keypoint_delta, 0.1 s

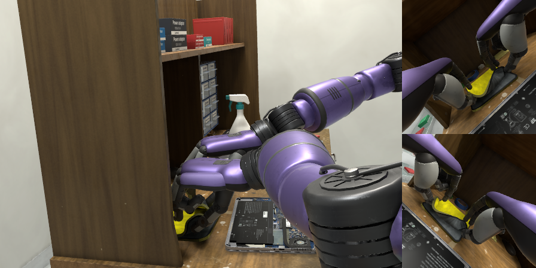R -23 455 1208, -44 90 -4, -90 -44 -8, 29, tips 26 55 218, 42 109 219, 11 109 219, -17 70 116, -37 68 104. L -58 455 1046, -42 88 20, 80 47 -37, 11, tips 26 -55 218, 27 -109 220, 11 -76 130, -17 -71 116, -37 -68 104. Camera 502, -1 22 98, 100 6 0

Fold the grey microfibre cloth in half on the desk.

R511475500520511503476488499t500488500i500512500m500513500r500500500l501500500 L509476494514507495484489509t500514500i499486500m500500500r500500500l500500499
